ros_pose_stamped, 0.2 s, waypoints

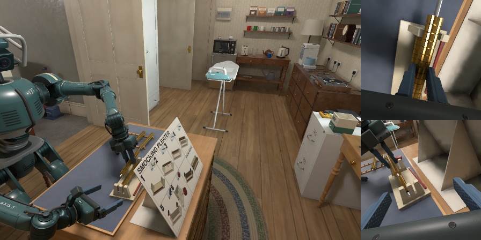R 663 -159 958, 27 92 -28, 96 -29 0, 110. L 621 59 939, 24 2 -97, 97 10 24, 20. Base. Camera 1064 -587 1534, -27 85 -45, 95 32 2
right_pose: {position: {x: 0.6626, y: -0.1594, z: 0.9584}, orientation: {x: -0.641, y: -0.477, z: -0.481, w: 0.360}}
right_gripper: {position: 0.1100}
left_pose: {position: {x: 0.6211, y: 0.0594, z: 0.9388}, orientation: {x: 0.666, y: 0.736, z: 0.090, w: 0.081}}
left_gripper: {position: 0.0198}
base: {forward: 0.0000, left: 0.0000, turn_left: 0.000}

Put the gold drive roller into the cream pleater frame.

right_pose: {position: {x: 0.6622, y: -0.1594, z: 0.9587}, orientation: {x: -0.641, y: -0.477, z: -0.482, w: 0.360}}
left_pose: {position: {x: 0.6341, y: 0.0448, z: 0.9381}, orientation: {x: 0.666, y: 0.736, z: 0.091, w: 0.083}}
left_gripper: {position: 0.0000}
base: {forward: 0.0001, left: 0.0000, turn_left: 0.000}
